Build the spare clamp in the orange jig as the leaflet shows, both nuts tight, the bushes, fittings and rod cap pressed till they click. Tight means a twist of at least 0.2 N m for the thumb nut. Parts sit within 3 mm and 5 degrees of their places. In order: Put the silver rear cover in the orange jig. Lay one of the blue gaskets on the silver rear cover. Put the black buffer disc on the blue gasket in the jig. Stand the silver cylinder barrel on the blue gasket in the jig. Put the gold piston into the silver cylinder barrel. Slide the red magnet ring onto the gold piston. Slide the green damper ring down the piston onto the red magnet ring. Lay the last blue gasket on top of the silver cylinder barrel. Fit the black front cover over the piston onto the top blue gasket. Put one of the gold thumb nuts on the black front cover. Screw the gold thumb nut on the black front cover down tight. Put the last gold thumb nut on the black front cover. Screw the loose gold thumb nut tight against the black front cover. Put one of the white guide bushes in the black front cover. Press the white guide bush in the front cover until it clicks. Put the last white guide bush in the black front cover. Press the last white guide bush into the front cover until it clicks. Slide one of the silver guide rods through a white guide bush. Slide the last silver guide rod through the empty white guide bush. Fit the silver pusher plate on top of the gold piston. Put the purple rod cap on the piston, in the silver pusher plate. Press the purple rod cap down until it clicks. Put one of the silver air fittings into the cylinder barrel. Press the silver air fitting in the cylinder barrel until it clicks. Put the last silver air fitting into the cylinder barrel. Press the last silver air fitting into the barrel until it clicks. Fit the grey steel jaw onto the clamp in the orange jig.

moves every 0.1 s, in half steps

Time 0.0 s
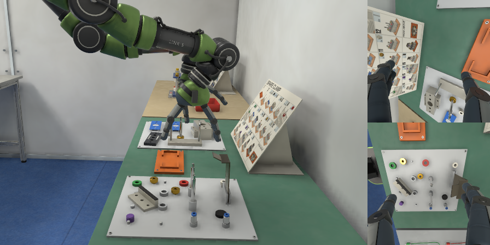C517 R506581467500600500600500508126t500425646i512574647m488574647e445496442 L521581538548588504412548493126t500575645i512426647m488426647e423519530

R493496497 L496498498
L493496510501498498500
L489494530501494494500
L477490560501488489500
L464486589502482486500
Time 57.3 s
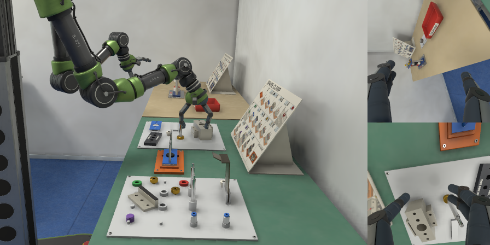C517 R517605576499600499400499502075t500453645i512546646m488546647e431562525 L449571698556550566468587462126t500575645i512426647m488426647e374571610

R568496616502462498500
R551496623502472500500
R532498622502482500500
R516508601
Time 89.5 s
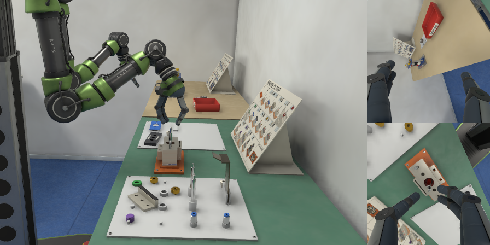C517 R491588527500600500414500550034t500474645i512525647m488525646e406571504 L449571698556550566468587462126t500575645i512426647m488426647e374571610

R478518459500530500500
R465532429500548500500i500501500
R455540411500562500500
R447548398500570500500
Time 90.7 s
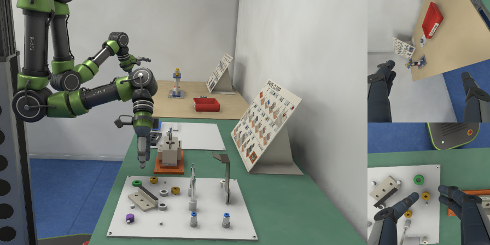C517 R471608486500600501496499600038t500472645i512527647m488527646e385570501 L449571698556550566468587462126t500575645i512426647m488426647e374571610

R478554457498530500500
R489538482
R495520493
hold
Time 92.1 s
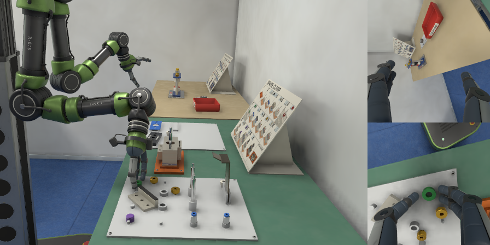C517 R467622480500600500514500599038t500472645i512527647m488527646e383569502 L449571698556550566468587462126t500575645i512426647m488426647e374571610

R498504498
hold
Rt500501500
hold
Rt500505500i500496500m500496500
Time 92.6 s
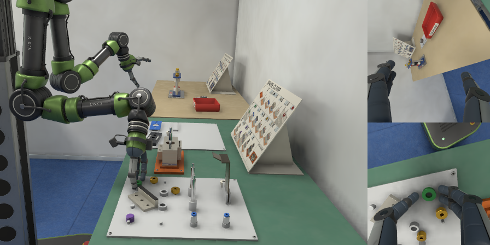C517 R467622480500600500514500599038t500472645i512527646m488527646e383569502 L449571698556550566468587462126t500575645i512426647m488426647e374571610

hold
Rm500496500
Rt500504500i500496500m500496500
Rt500504500i500496500m500496500
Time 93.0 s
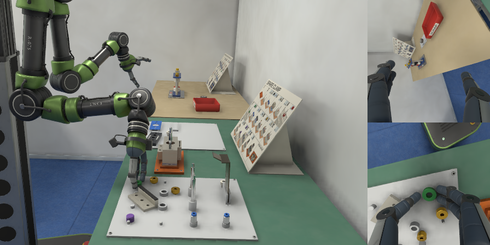C517 R467622479500600500514500599030t500476645i512523646m488523646e383569502 L449571698556550566468587462126t500575645i512426647m488426647e374571610

Rt500504500i500496500m500496500
Rt500504500i500496500m500496500
Rt500504500i500496500m500496500
Rt500502500i500496500m500496500
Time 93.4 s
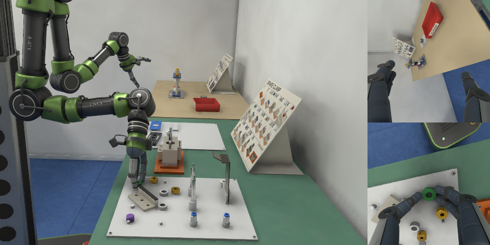C517 R467622479500600500514500599024t500478645i512519646m488519646e383569502 L449571698556550566468587462126t500575645i512426647m488426647e374571610

R498504500t500499500i500499500m500501500
Rt500503499i500499499m500498499
Rt500507498i500497499m500496499
Rt500510497i500495498m500494498
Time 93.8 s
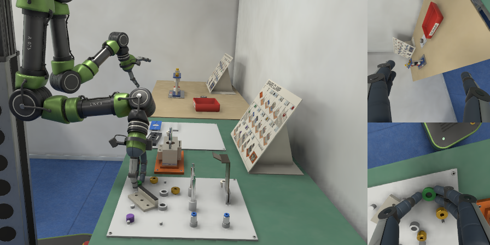C517 R467622479500600500514500599022t500479645i512518646m488518646e383569502 L449571698556550566468587462126t500575645i512426647m488426647e374571610

hold
R498492502
R501472506500498500500t500507498
R510448523500488500500i500494499
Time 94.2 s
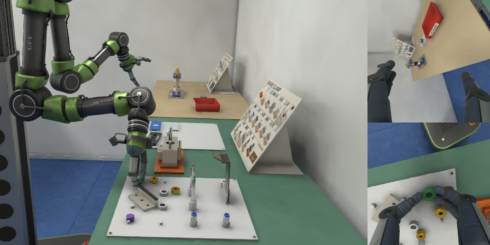C517 R467620480500600500513500599021t500480645i512518646m488518646e383569502 L449571698556550566468587462126t500575645i512426647m488426647e374571610

R525428548500472500500
R538418574500456500500
R548416595500446500500
R552418604502442500500
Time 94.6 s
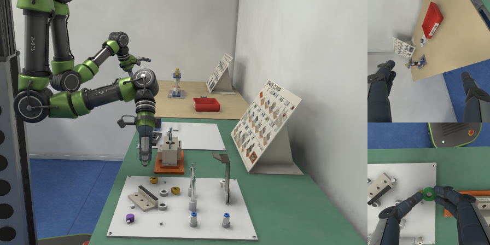C517 R473607492500600499490501599021t500480645i512518646m488518646e387570500 L449571698556550566468587462126t500575645i512426647m488426647e374571610

R552420608502440500500
R555420610502438502500
R555420612502438500500
R555424612502438500500
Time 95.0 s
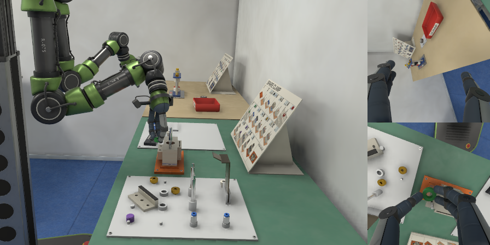C517 R482595510500600500457500590021t500480645i512518646m488518646e397571500 L449571698556550566468587462126t500575645i512426647m488426647e374571610

R555428612502438500500
R549448599500444500500
R536478575500458500500
R523502547502474500500
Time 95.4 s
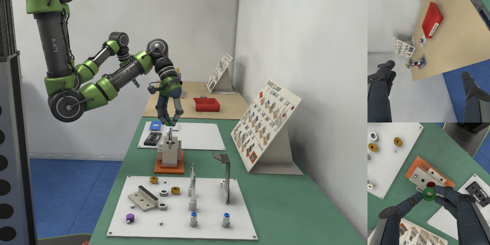C517 R490587524500600499434501575021t500480645i512518646m488518646e408570505 L449571698556550566468587462126t500575645i512426647m488426647e374571610

hold
hold
hold
hold
hold
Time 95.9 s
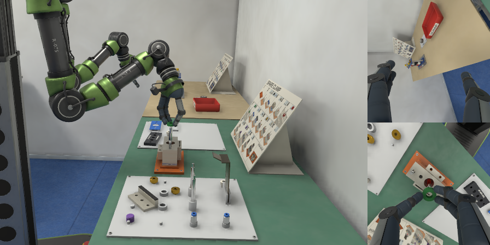C517 R491588527500600500430500571021t500480645i512518646m488518646e409570506 L449571698556550566468587462126t500575645i512426647m488426647e374571610

hold
hold
R498502500495500505500
R500504500491500508500
R500506502490500512500
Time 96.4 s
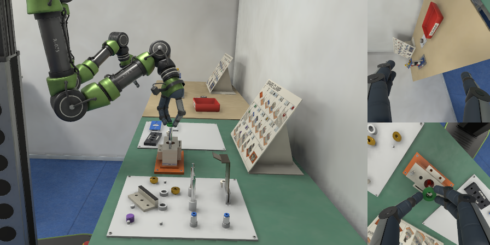C517 R491589527497600497430500571021t500480645i512518646m488518646e410570506 L449571698556550566468587462126t500575645i512426647m488426647e374571610

R502506502490500510500
hold
hold
R498506498498500502500
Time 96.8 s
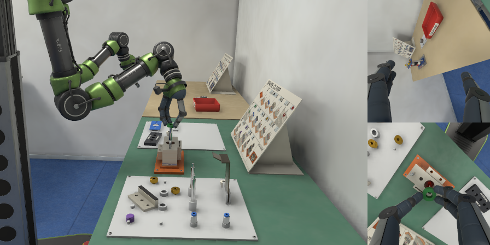C517 R491590527493600494430500571021t500480645i512518646m488518646e412570508 L449571698556550566468587462126t500575645i512426647m488426647e374571610

R498516498
R498528498
R498538500
R498546498
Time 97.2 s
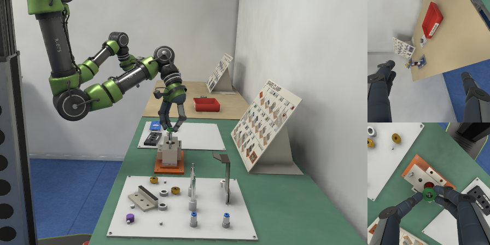C517 R491594527492599493430500571021t500480645i512518646m488518646e412570507 L449571698556550566468587462126t500575645i512426647m488426647e374571610

R498550498
R498554498
R498552498
R498538498
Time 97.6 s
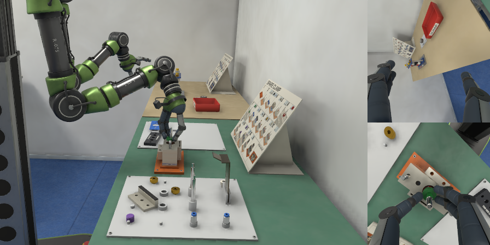C517 R491603527492599493430500571021t500480645i512518646m488518646e409570506 L449571698556550566468587462126t500575645i512426647m488426647e374571610

Rt500506498i500494497
hold
hold
Rt500505499i500495498m500496499
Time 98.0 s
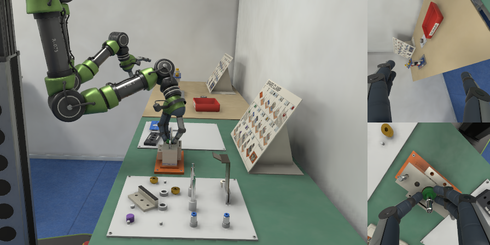C517 R491604527493600493430500571021t500480645i512517646m488518646e408570505 L449571698556550566468587462126t500575645i512426647m488426647e374571610

Rt500504499i500496499m500497499
R500500498t500502500i500498500m500498500
Rt500501500i500500501m500499500
Rt500499500i500501500m500502500
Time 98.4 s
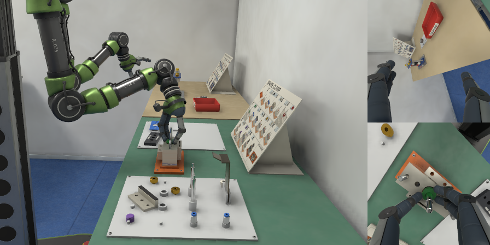C517 R491604527493600493430500571022t500479645i512518646m488518646e408570505 L449571698556550566468587462126t500575645i512426647m488426647e374571610

Rt500498499i500503499m500503500
Rt500496499i500504499m500504500
Rm500504500
Rt500498500
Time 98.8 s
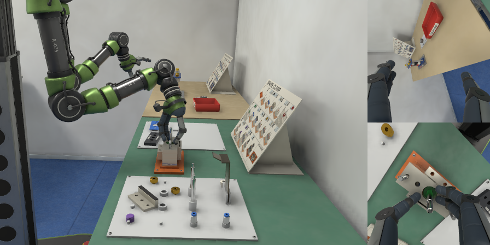C517 R491604527493600493430500572029t500475644i512522645m488521645e408570505 L449571698556550566468587462126t500575645i512426647m488426647e374571610

R498498500m500504500
hold
Rm500503501
R498486498i500501500
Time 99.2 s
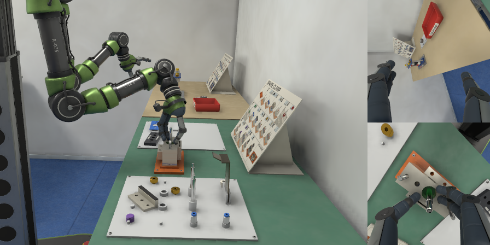C517 R491604527493600493430500571031t500475645i512522645m488524646e408570506 L449571698556550566468587462126t500575645i512426647m488426647e374571610

R498466498t500499501i500502501
R498444498
R500428498i500502501
R500426498
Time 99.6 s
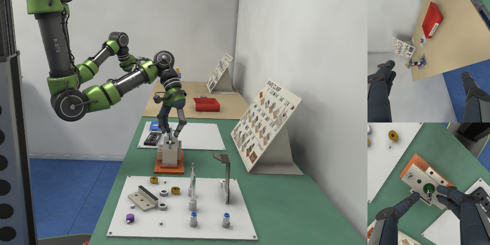C517 R491596527493600493430500571034t500474646i512524646m488525646e410570506 L449571698556550566468587462126t500575645i512426647m488426647e374571610

R500430498
R498448498
R498468498
hold
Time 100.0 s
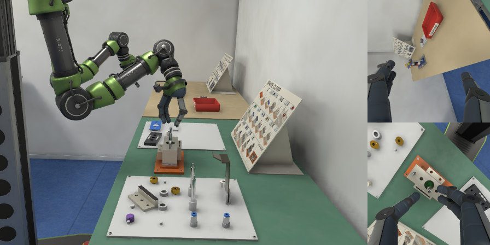C517 R491588527493600493430500571034t500474646i512525647m488525646e413570508 L449571698556550566468587462126t500575645i512426647m488426647e374571610

R498494498
hold
hold
hold
R493506528502494500500t500496500i500505500m500504500
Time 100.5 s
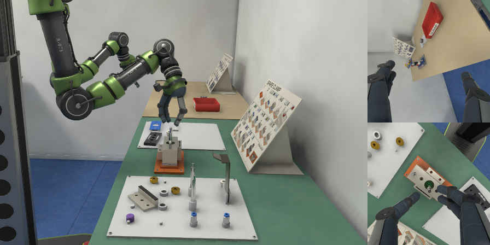C517 R491587527493600493430500571034t500474646i512525647m488525646e414570508 L449571698556550566468587462126t500575645i512426647m488426647e374571610

R488514557502486500500t500487500i500513500m500513500
R480524593504478499500t500486500i500514500m500514500
R475530618504474499500t500490500
R471534633504472499500
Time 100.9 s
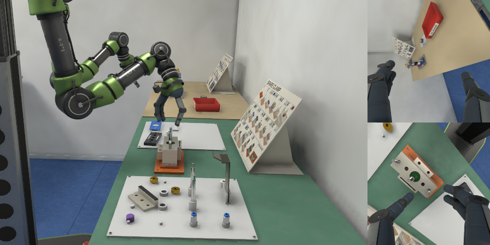C517 R489591539494600494423499564059t500461646i512537647m488537646e413569510 L449571698556550566468587462126t500575645i512426647m488426647e374571610

R471536640506470499500
R471536642506468499500
R471536642506468499500
R471536642506468499500
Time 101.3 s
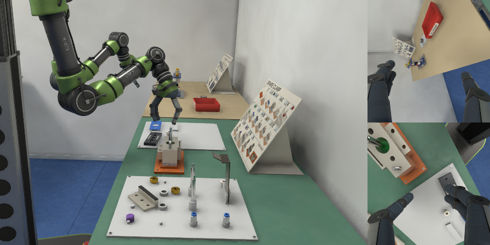C517 R484597565495600495412498548062t500460646i512539647m488539646e415568516 L449571698556550566468587462126t500575645i512426647m488426647e374571610

R471536642506468499500
R471536642506468499500
R471536642506470499500
R471536642506470499500
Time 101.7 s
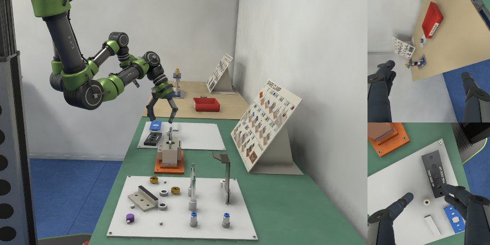C517 R480604588496600496405498532062t500460646i512539647m488539646e417566525 L449571698556550566468587462126t500575645i512426647m488426647e374571610

R471534642508470499500
R471534642506468499500
R471534640506468497500
R471534640506468497500
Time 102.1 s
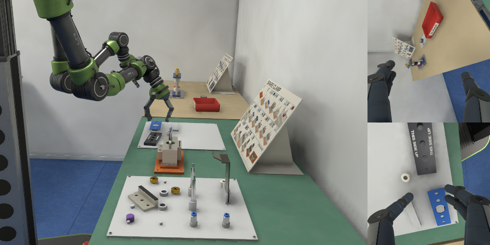C517 R475610612498600497401498515062t500460646i512539647m488539646e419561537 L449571698556550566468587462126t500575645i512426647m488426647e374571610

R471534633506470497500
R477536610506476499500
R484536578504482499500
R491526542504490499500
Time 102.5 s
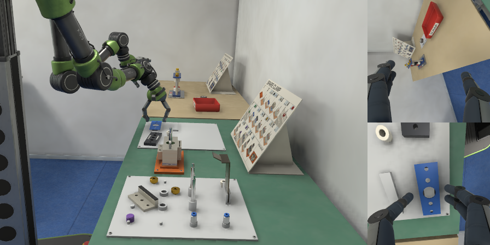C517 R472616629499600499400499502062t500460646i512539647m488539646e421555550 L449572698556550566468587462126t500575645i512426647m488426647e374571610

hold
hold
hold
hold
hold
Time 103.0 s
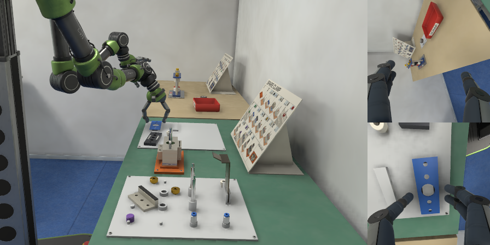C517 R471617630499600500400499501062t500460646i512539647m488539646e421554551 L449571698556550566468587462126t500575645i512426647m488426647e374571610

hold
hold
hold
R501498496
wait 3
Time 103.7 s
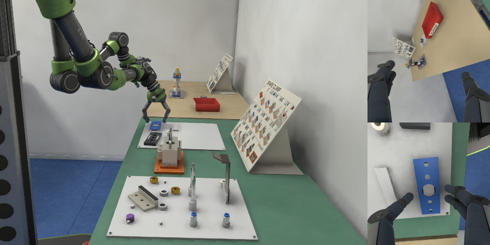C517 R472617630499600500400499501062t500460646i512539647m488539646e421554551 L449571698556550566468587462126t500575645i512426647m488426647e374571610

hold
R499514496
R499528496
R501534496
R499530496
